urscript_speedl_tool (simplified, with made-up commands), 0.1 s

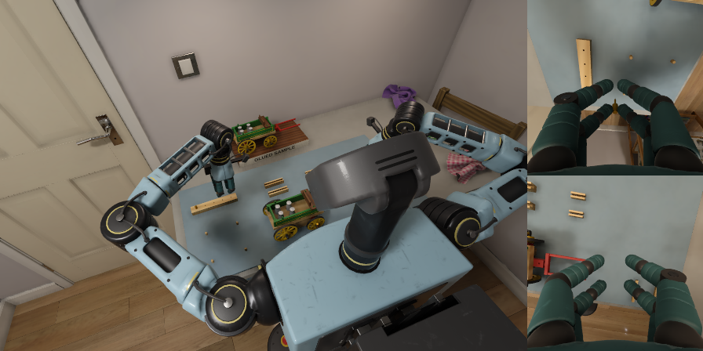R 304 644 635, -17 94 30, 87 0 49, 24, tips 19 -20 131, 19 20 131, -19 20 131, -19 -20 131. L -187 656 547, -12 99 -4, 41 2 -91, 4, tips 19 10 131, 19 -10 131, -19 -10 131, -19 11 132. Base. Camera 1629, -6 74 67, 100 8 0

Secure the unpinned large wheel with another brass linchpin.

right: speedl(in_tool([0.000, 0.000, 0.000, 0.00, 0.00, 0.00]), a=5)
right: rq_move(200)
right: set_thumb([0.000, 0.000, 0.000])
right: set_index([0.000, 0.000, 0.000])
right: set_middle([0.000, 0.000, 0.000])
right: set_ring([0.000, 0.000, 0.000])
left: speedl(in_tool([0.167, 0.159, -0.012, 0.15, -0.06, 1.48]), a=5)
left: rq_move(246)
left: set_thumb([0.000, 0.000, 0.000])
left: set_index([0.000, 0.000, 0.000])
left: set_middle([0.000, 0.000, 0.000])
left: set_ring([0.000, 0.000, 0.000])
set_base([0.000, 0.000, 0.00])
